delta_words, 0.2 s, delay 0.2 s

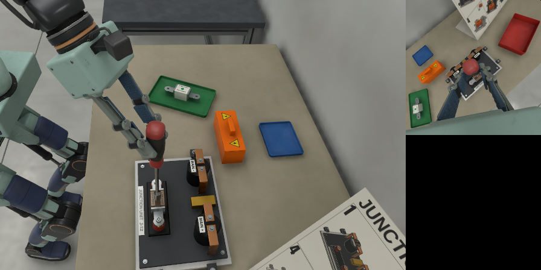R -50 407 322, 51 84 -21, -34 -3 -94, 33. Camera 674, 7 77 63, 100 -9 0

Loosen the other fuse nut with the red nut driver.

R right 5 up 1 near 13 cw 16 close 32
